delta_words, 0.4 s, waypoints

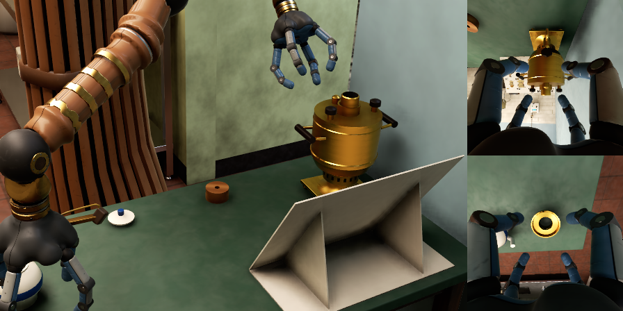R -308 769 869, 0 100 1, -35 1 -94, 118, tips 0 -69 179, 68 0 179, 0 68 178, -68 0 179. L 217 640 1616, 30 68 -67, 44 52 73, 95, tips 0 57 179, 57 0 178, 0 -57 179, -57 0 179. Base. Camera 908, 1 48 88, 100 -3 0

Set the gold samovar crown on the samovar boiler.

R left 2 down 48 near 2 tipaway 0 open 3t500499500i502500500m500502500r498500500 L right 0 tipaway 0 close 1t500500500i500500500m500499500r500500500 B500500500
